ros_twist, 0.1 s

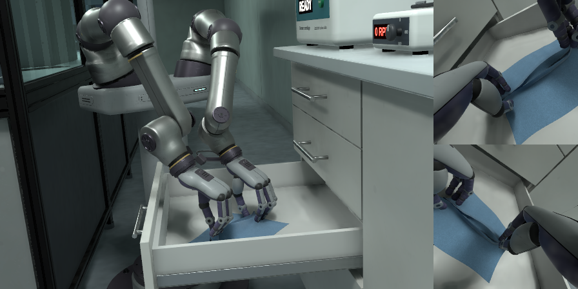R 601 -229 519, 0 0 -100, 88 48 0, 0, tips 17 43 137, 23 56 138, 5 53 137, -12 53 134. L 544 -72 488, 1 0 -100, -96 -29 -1, 21, tips 17 -35 135, 24 -71 137, 6 -74 137, -14 -71 134. Camera 1449 -838 960, -78 58 -23, 61 79 -7

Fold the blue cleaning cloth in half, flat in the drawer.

right_twist: {linear: {x: 0.000, y: 0.000, z: 0.000}, angular: {x: 0.00, y: 0.00, z: 0.00}}
right_gripper: {position: 0.000}
right_thumb: {thumb_x: 0.000, thumb_y: 0.000, thumb_z: 0.000}
right_index: {index_x: 0.000, index_y: 0.000, index_z: 0.000}
right_middle: {middle_x: 0.000, middle_y: 0.000, middle_z: 0.000}
right_ring: {ring_x: 0.000, ring_y: 0.000, ring_z: 0.000}
left_twist: {linear: {x: 0.000, y: 0.000, z: 0.000}, angular: {x: 0.00, y: 0.00, z: 0.00}}
left_gripper: {position: 0.015}
left_thumb: {thumb_x: 0.006, thumb_y: -0.073, thumb_z: -0.021}
left_index: {index_x: -0.009, index_y: 0.047, index_z: -0.008}
left_middle: {middle_x: 0.000, middle_y: 0.026, middle_z: -0.007}
left_ring: {ring_x: 0.000, ring_y: 0.000, ring_z: 0.000}
